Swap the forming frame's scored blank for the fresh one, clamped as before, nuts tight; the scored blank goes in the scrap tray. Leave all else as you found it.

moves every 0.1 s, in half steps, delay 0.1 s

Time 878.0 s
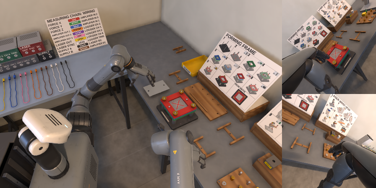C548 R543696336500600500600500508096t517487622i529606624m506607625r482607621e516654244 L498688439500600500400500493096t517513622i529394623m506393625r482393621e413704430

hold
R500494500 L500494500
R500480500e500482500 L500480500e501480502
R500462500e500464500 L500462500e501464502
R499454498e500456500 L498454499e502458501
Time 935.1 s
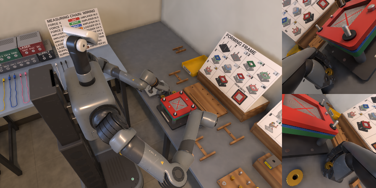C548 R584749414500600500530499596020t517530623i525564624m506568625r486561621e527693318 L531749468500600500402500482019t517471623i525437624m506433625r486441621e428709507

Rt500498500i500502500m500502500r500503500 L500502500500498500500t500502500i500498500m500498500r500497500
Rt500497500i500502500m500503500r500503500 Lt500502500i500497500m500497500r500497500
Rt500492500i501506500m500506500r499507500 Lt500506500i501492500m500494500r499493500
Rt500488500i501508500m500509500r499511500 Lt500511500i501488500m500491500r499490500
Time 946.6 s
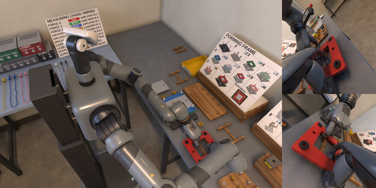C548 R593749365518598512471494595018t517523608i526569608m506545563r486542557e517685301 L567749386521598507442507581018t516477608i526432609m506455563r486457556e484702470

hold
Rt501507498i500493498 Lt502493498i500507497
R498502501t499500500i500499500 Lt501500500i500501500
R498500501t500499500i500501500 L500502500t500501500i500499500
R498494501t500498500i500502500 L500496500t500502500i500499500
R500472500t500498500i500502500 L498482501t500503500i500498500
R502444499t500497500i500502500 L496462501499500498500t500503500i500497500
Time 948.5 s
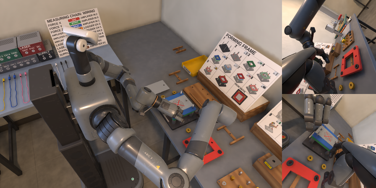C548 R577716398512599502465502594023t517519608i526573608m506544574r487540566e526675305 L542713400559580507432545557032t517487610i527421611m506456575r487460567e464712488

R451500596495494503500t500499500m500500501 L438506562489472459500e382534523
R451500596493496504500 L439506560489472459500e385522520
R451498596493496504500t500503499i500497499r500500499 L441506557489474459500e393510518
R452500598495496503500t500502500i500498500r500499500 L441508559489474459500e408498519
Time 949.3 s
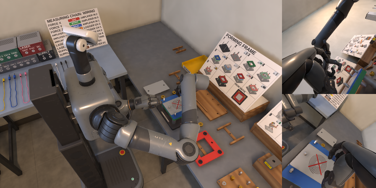C548 R556717440505599492457510590020t517521607i526571609m506544575r487540567e540681337 L520715426588537528456588520030t517486609i527422610m506456575r487460567e423719497

R477526546499498502500t500500501i500501500m500500501r500500501 L491542506492482471500t500499500i500499500m500500501r500500501
R490532517t500499500m500500501r500500501 L496534501495486481500t500497499i500503499m500500499r500500499
R498520501r500500501 L499518498t500502499i500500499m500500501r500500501
R499508498 L499506498501498498500t500500499i500501499
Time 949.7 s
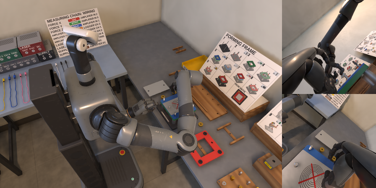C548 R551722449504599490456511589020t517521608i526571609m506544575r487540567e540683347 L518722428590522538473596510025t518482608i527425609m506456574r487460566e423723490

R500500500 Lr500500501
hold
hold
hold
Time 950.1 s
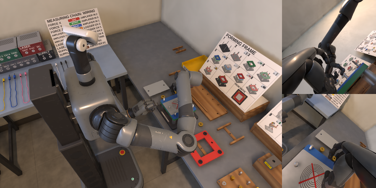C548 R551723449504599491456510589020t517521607i526572609m506544575r487540567e540684347 L518723428590521538473596511025t518482608i527425609m506456575r487460567e423724490

R501500498
hold
hold
hold
Lt500501501i500499502m500500501
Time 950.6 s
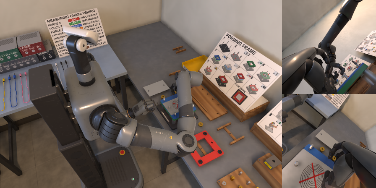C548 R551723448504599491456510589020t517521607i526572609m506544575r487540567e540684347 L518723428590521538473596511025t518482608i527425609m506456575r487460567e423724490

Lt499505508i500492510m500499512r500501505
Lt499515514i501481515m500489531r500497526
Lt500525513i502476512m500461545r498471549
Lt500523506i502483505m500441535r496443546
Lm500450515r495444525
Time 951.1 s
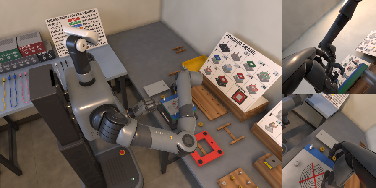C548 R551723448504599491456510589020t517521607i526572609m506544575r487540567e540684347 L518723428590521538473596511058t516498622i528404624m506444609r487455597e423724490

Lt500506499i500496499m500476502r497468506
Lm500491499r499486498
Lr499491498
R498510501 L509500504t500494502i499507501m500505500r500501498
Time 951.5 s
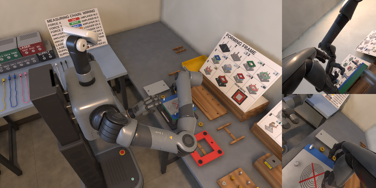C548 R551723448504599491456510589020t517521607i526572609m506544575r487540567e540684347 L518723428590521538473596511096t517512622i529395624m506395625r483400623e423724490

R496528501 L523498510t500489502i499513501m500511500r501510499
R496540501 L533496516498500501500i499514500m500511499r501511500
R498538501 L534496518t500489500i499511500m500511500r501512500
R498528499 L526498514t500491499i499511500m500512500r501512500
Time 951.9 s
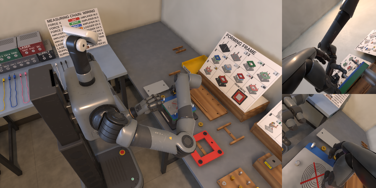C548 R551728449504599491456510589020t517521607i526572609m506544575r487540567e539686347 L522722430590522538473596510081t517503624i528408625m506404625r483405621e425724490

Lt500491499i499512500m500512500r501512500
Lt500489500i499510500m500512500r501511500
Lt500489500i500505500m500505500r500505500
Lt500496500i500502500m500505500r500503500
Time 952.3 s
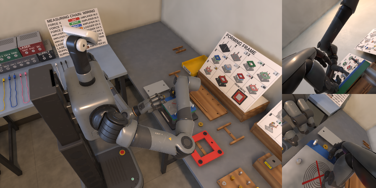C548 R551731448504599491456510589020t517521607i526572609m506544575r487540567e539687347 L525722432590522538473596510054t517491623i526422625m506418625r484420621e427723491

Lt500497500m500503500
Lt500499500i500502500m500501500
L500500500i500501500m500501500r500501500
R500502500 Lt500495500i500503500m500502500
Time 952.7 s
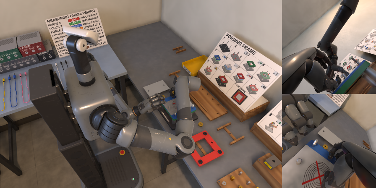C548 R551731448504599491456510589020t517521607i526572609m506544575r487540567e539687347 L525722432590522538473596510044t517485624i526425625m506423625r485423621e426723491

Lt501488498i500506499m500505499
R501504498 Lt500499500i500499500m500501500
R502504493 Lm500499500
R505502488i500500501
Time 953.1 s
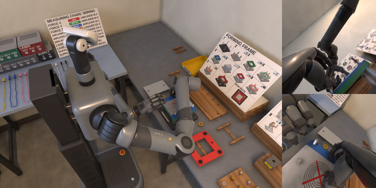C548 R551732448504599491456510589020t517521607i526572608m506544575r487540567e539688347 L525722432590522538473596510036t517479623i526427625m506426624r485424621e426723491

R507502486
R507502486
R507502488
R507504488i500498500
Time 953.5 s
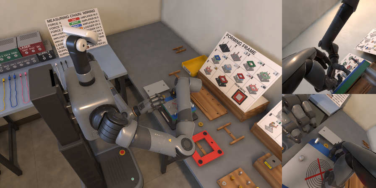C548 R552731446504600491456510589022t517521607i526574609m506544575r487540567e539687345 L525722432590522538473596510041t517482623i526424625m506424624r485424621e426723491

R505504488i500496499
Ri500494499
R504506491i499493499
Ri499492498
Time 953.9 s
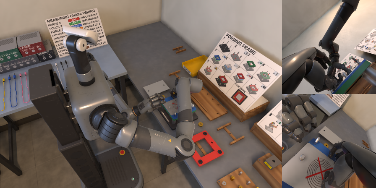C548 R552731446504600491456510589023t517520607i527577610m506544575r487540567e538687344 L525722432590522538473596510041t517482623i526424625m506424624r485424621e426723491

Ri499491498 L501500498
Ri499490498
R504506493499500498500i499489497
Ri499488497
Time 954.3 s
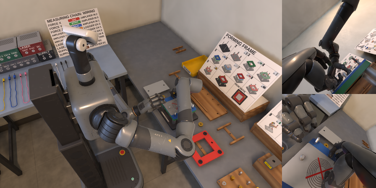C548 R552731446504600491456509589023t517520607i527576610m506544575r487540567e538687344 L525722432590522538473596510041t517482623i526424625m506424624r485424621e426723491

Ri499488497
R506504490i499488497
R506500490i499487496
R506496490i499487496
R506490490i499486496
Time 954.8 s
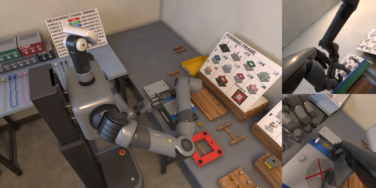C548 R552731446504600492456510589022t517521607i526575610m506544575r487540567e538687344 L525722432590522538473596510041t517482623i526424625m506424624r485424621e426723491

R506484492i499486495
R506482492
R506486492i499486494
R506492490i499486494
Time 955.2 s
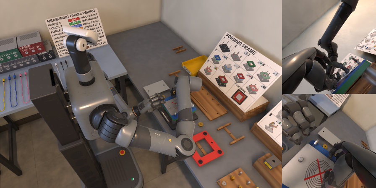C548 R552728446505600491456510589021t517521607i526573610m506544575r487540567e539686344 L525722432590522538473596510041t517482623i526424625m506424624r485424621e427723491

R506496492
R508498492498500501500i499487494
R508500490
hold
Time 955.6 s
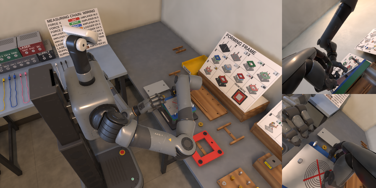C548 R551727446504600491456510589020t517521607i526571609m506544575r487540567e539686344 L525722432590522538473596510041t517482623i526424625m506424624r485424621e427723491

R508502490 L501500498
hold
R506502492
L504500499
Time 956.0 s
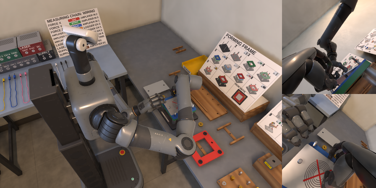C548 R551727446504600491456510589020t517521607i526571609m506544575r487540567e539686344 L525722432590522538473596510041t517482623i526424625m506424624r485424621e427723491

Ri499489495 L511500501502500501500
L519500503
L526500505
R506500492i499490496 L529498507
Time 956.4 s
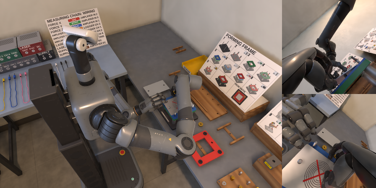C548 R551727447504599491456510589020t517521607i526570608m506544575r487540567e539686345 L528722433590522538472595511041t517482623i526424625m506424624r485424621e428723491

L529498507
R505502495i499491496 L525498508
R502502499 L518498504
R501502504i499492497 L511498501502498499500
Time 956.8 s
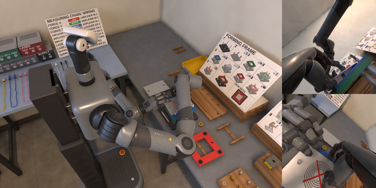C548 R551727447504599491456510589019t517521607i526569607m506544575r487540567e539686345 L533722435590522538472595511042t517483624i526424625m506424624r485424621e430723491

R500500506 L508498500
R498494507i500496499 L508498500504500501500i500504500m500503500r500503500
R496484507i500499500 L506502500509500504500i500505500m500505500r500505500
R496472507i500502501 L502506501514500505500i500505500r500505500
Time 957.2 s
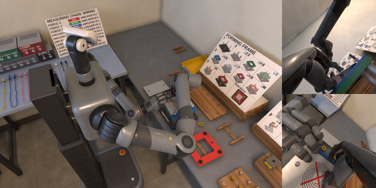C548 R551726448505599490456511589016t517521607i526563606m506544575r487540567e539686347 L535721435589521539472595513040t517483624i526426625m506426624r485425621e432723491

R499454504i501506502 L497510503516500506500i500505500m500505500r500505500
R505440495i501507502 L495510505518500506500i500505500m500505500r500505500
R515442471 L497510505516500506500i499505500m500505500r500505500
R527454447i500503501 L501508502514500505500i499505500m500505500r500505500
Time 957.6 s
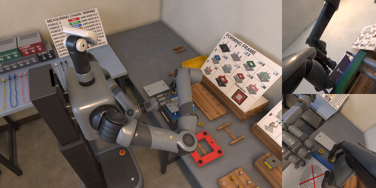C548 R551715448505599491456510589020t517521607i526570608m506544575r487540567e541682347 L534722436589520542468591524029t517479623i525433625m506432624r486432621e431722493

R537472428 L502506499509500504500i499505500m500505500r500505500
R538488426 Li499506500m500505500r500505500
R523496454 Li499506500m500505500r500505500
Lm500505500r500505500
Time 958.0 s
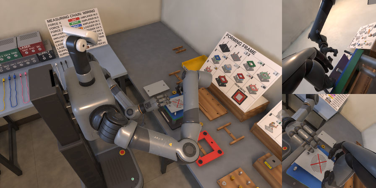C548 R558710433505600491456510589020t517521607i526572609m506544575r487540567e540679337 L534723435588520543465589529023t517479623i525440625m506439624r486438621e431721494

Lt501493499i500503498m500500499r501506500
Lt501482496i499507496m500502498
Lt503470491i499513494m500505497
Lt504463483i499518491m500509495
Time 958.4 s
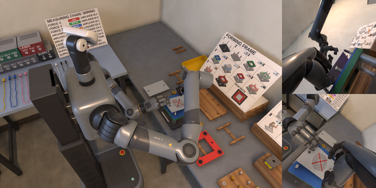C548 R558710433504599491456510589020t517521607i526572609m506544575r487540567e540679335 L534723436588520543465589529006t518468621i524447622m506442623r487445621e430721494

Lt504471486i499518491m500509496r500502500
Lt504474487i498521490m500508498r500503500
Lt504474486i498523489m500509497r500504500
Lt505472485i498524488m500510496r500505500
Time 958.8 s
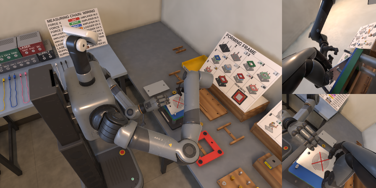C548 R558710433504599491456510589020t517521607i526572609m506544575r487540567e540679336 L534723436588520543466589529000t517460620i524448623m506447622r487447621e431721494

Lt505470484i498525488m500510496r500504500
Lt505469483r500503500
R501500498500502500500 L500500500499502498500
R506500484502514501500 L501496502493504488500
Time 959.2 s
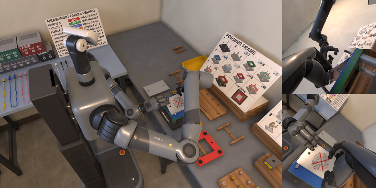C548 R558710433504599491456510589020t517521607i526572609m506544575r487540567e540679336 L534723436588520542466590529000t517462621i524450624m506449623r487452621e431721494

R511500470503526503500 L501492502484504479500
R511500464503530503500 L499490498481506474500
R512498461503532505500 L498488499481506474500
R511498464503532505500e483490451 L498486501484504477500
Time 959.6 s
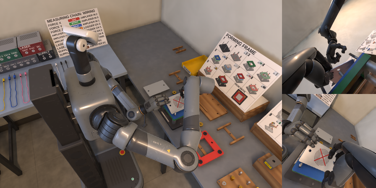C548 R560710427501600493474507596020t517521607i526572609m506544575r487540567e537679328 L534721436592509537483597519000t516462621i524451624m506448623r487452621e433721493

R512500466503532505500 L501482502487502481500
R511500464503532505500 L501468502491502490500t507468483i498522486m500511494
R512500461503532503500 L500454500498500499500
R513498463503532503500 L499446498501498502500e504490514
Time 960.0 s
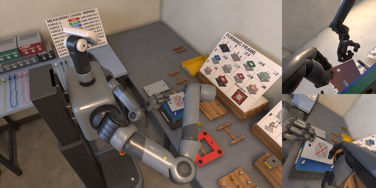C548 R563710419495600496498504600020t517521607i526572609m506544575r487540567e533678317 L535715436594503535493599511000t516461621i524451623m506448624r487452621e435722492

R509500464503532505500 L500440500500498506500
R510500468503530503500 L500430500499498513500
R507500473501524504500 L499428498498498515500i498523486m500513492
R504498484501514502500 L498440499497498513500
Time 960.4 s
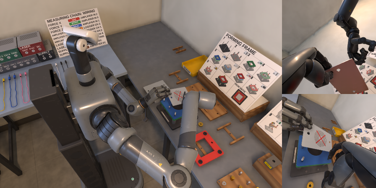C548 R565709412492600500521502598020t517521607i526572609m506544575r487540567e528675308 L535702436593509536486599510000t516461620i524451623m506447624r487452621e435720495

R501500496 L498460501498498509500
L501480502
Lt508470484
hold
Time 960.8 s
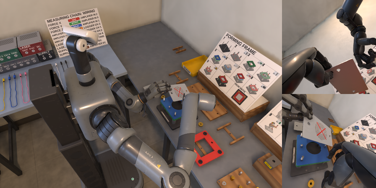C548 R565709410491600501525502597020t517521607i526572609m506544575r487540567e526675306 L534695436592515537480598509000t516461621i524451623m506448624r487452621e434720494

hold
R500500500502514501500 L496500524
R502500499503530505500 L494500553
R500498500503536505500 L493500581
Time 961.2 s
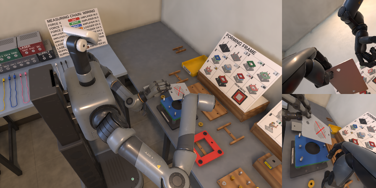C548 R566710410490599502532501595020t517521607i526572609m506544575r487540567e526675306 L534695439592515537481598509000t517461621i524451623m506448624r487452621e433719496

R498498499503536505500 L490500596500500500500e456440566
R499500498503538505500 L493500603
R500500500503538503500 L499500604
R499502498503536503500 L505502602t507470485m500514491
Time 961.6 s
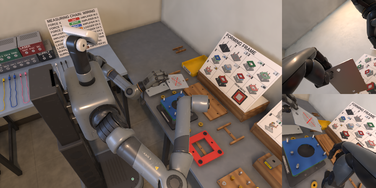C548 R565709410487599508557500582020t517521607i526572609m506544575r487540567e523674303 L533695460592515536480598509000t517461621i524451623m506448624r487452621e424707509

R499500498505536505500 L511504603
R499500498505536505500 L521506600501498502500
R500500500503536505500 L528508598502496501500
R500502500503536505500 L536512596503496503500
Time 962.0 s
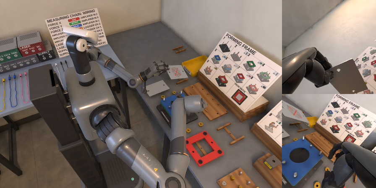C548 R565709410487598516577500563020t517521607i526572609m506544575r487540567e522675302 L536696482592516537480597510000t517461621i524451623m506448623r487452621e417694517

R500502500503536505500 L543514592503496505500e514472513
R499500498503536505500 L552514587503496505500e525484510
R499500498503536503500 L558516584505496505500e533494506
R497500503503530503500 L563518580505494505500e540502502
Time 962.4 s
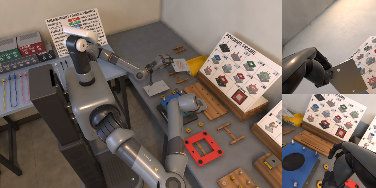C548 R566709410488597522592502540020t517521607i526572609m506544575r487540567e522678303 L547700502590517539476596512000t517461621i524451623m506448623r487452621e419688520

R493500512503524503500t500502500i500499500 L564518576
R480506534501514502500t500503500i500498500m500500499 L564520576503496503500
R467510561t500502500m500501500 L564520576503496505500
R455510580t500502500i500497500m500500499 L566520576504496507500
